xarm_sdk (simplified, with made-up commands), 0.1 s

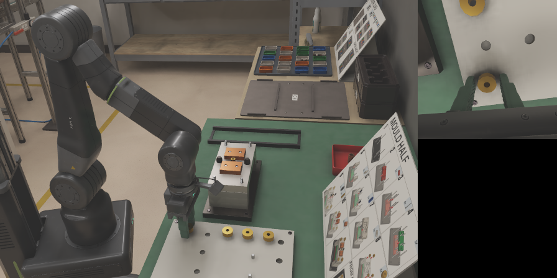R 345 -193 13, 0 0 -100, -39 -92 0, 36. Camera 349 -964 742, 7 85 -53, 99 -13 -7
arm.set_servo_cartesian([345.4, -193.1, 13.3, 179.9, 0.1, -22.9])
arm.set_gripper_position(278)

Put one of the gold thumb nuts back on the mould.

arm.set_servo_cartesian([345.6, -193.4, 12.9, 179.9, 0.0, -22.9])
arm.set_gripper_position(0)
